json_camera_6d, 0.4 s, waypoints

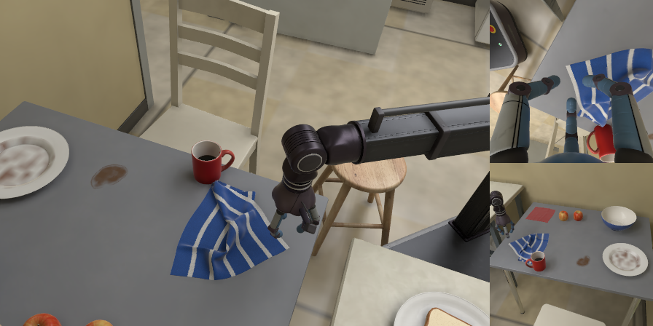R 98 141 970, -5 68 74, -97 -22 14, 42, tips 0 -29 146, 25 14 146, -25 15 147. Camera 897, 5 -68 -73
{"arm": {"position": [0.098, 0.141, 0.970], "rotation": [-0.253, 0.705, -0.662, -0.966, -0.217, 0.138], "gripper": 0.042, "thumb": [0.000, -0.029, 0.146], "index": [0.025, 0.014, 0.146], "middle": [-0.025, 0.015, 0.147]}}

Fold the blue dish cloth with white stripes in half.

{"arm": {"position": [0.091, 0.193, 1.029], "rotation": [-0.236, 0.709, -0.664, -0.971, -0.205, 0.126], "gripper": 0.042, "thumb": [0.000, -0.029, 0.147], "index": [0.025, 0.015, 0.146], "middle": [-0.025, 0.015, 0.147]}}
